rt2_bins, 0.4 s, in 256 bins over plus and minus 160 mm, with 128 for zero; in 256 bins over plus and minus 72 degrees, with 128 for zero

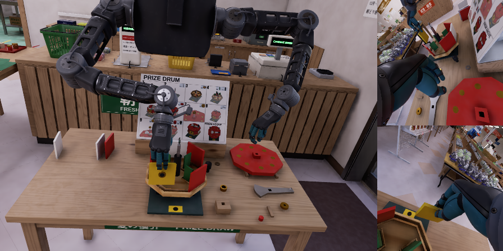R 518 -7 992, 0 1 -100, 99 -12 -1, 3, tips 14 36 125, 24 52 126, 6 55 125, -10 43 56. L 282 389 972, 0 0 -100, -48 88 0, 16, tips 15 -31 124, 24 -62 125, 6 -62 125, -10 -40 66. Base. Camera 1208 -11 1516, -88 9 -47, 5 99 10

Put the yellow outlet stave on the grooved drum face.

0 124 165 109 127 128 124 255 128 128 128 128 128 128 128 128 128 128 128 128 128 128 128 128 128 128 213 128 128 128 128 128 128 128 128 128 128 128 128 128 128 128
